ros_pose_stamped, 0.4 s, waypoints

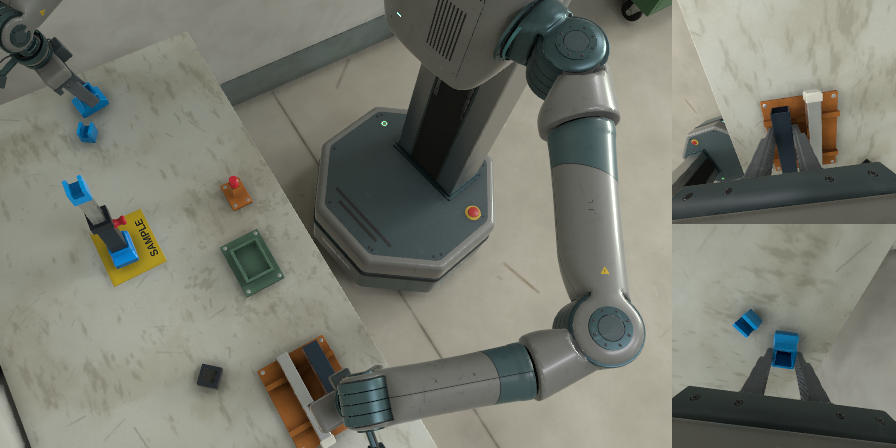R 656 -445 802, -26 0 -97, -1 -100 0, 39. L 648 379 796, -3 -18 -98, 98 -18 0, 30. Base. Camera 792 447 1914, -29 -27 -92, -76 65 6
right_pose: {position: {x: 0.6562, y: -0.4445, z: 0.8024}, orientation: {x: -0.991, y: 0.005, z: 0.131, w: 0.000}}
right_gripper: {position: 0.0391}
left_pose: {position: {x: 0.6484, y: 0.3793, z: 0.7960}, orientation: {x: 0.764, y: 0.639, z: -0.068, w: 0.059}}
left_gripper: {position: 0.0298}
base: {forward: 0.0000, left: 0.0000, turn_left: 0.000}

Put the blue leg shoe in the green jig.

right_pose: {position: {x: 0.6563, y: -0.4438, z: 0.8103}, orientation: {x: -0.991, y: 0.004, z: 0.131, w: 0.000}}
right_gripper: {position: 0.0291}
left_pose: {position: {x: 0.6484, y: 0.3793, z: 0.8039}, orientation: {x: 0.764, y: 0.638, z: -0.068, w: 0.058}}
left_gripper: {position: 0.0196}
